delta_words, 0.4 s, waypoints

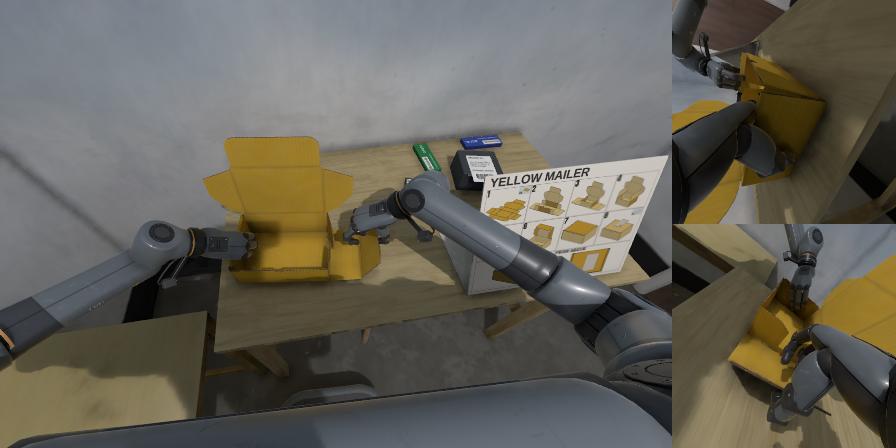R 69 601 376, -8 100 1, -99 -8 7, 25, tips 17 13 110, 26 64 109, 6 44 75, -13 40 67. L -244 634 379, 4 82 57, -100 0 7, 3, tips 17 -35 123, 24 -54 125, 6 -54 124, -13 -52 121. Base. Head -6 54. Camera 664, 0 81 58, 100 0 0

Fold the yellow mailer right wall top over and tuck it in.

R away 1 tipaway 0 close 4t500500500i500492500m500500500r500500500 L right 1 down 4 tipaway 0 close 3t507465483i498522489m500507497r501508496
